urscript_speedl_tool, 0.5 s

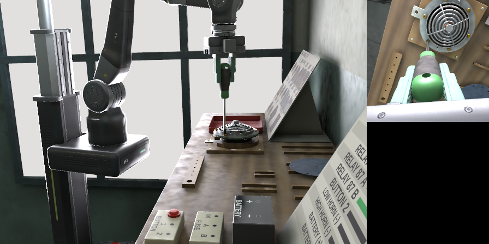R 115 156 1189, -1 100 -1, 95 1 31, 31. Base. Camera 378, -1 23 97, 100 4 0

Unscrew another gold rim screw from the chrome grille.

speedl(in_tool([0.002, -0.001, -0.020, 0.00, 0.01, -0.48]), a=5)
rq_move(205)
set_base([0.000, 0.000, 0.000])
